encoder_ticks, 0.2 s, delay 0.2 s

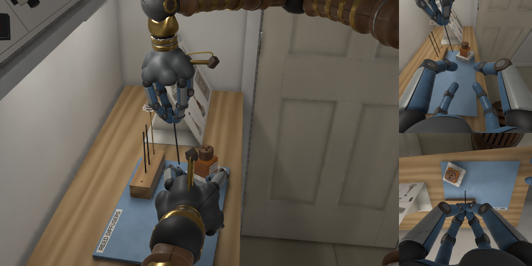R joints 50 87 -86 109 90 -99 4, 631 -242 253, -8 -4 -100, 57 82 -8, 0, tips 0 -10 179, 10 -1 179, 0 9 179, -9 -1 180. L joints 59 74 -118 132 -130 16 -35, 503 -59 186, 21 -89 -41, -62 -44 65, 60, tips 0 40 179, 40 0 179, 0 -40 179, -40 0 179. Torso joints 403. Camera 269 619 787, 27 -80 -53, -94 -33 2
2621,3033,1064,3289,3074,924,2093,0,0,-10,179,10,-1,179,0,9,179,-9,-1,180,2716,2885,705,3547,568,2227,1644,60,0,40,179,40,0,179,0,-40,179,-40,0,179,403

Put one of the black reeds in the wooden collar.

2643,3087,1046,3299,3139,925,2084,0,0,-7,177,3,0,176,0,4,177,-2,0,176,2716,2883,704,3545,567,2227,1643,60,0,40,179,39,0,179,-1,-40,179,-40,0,179,405
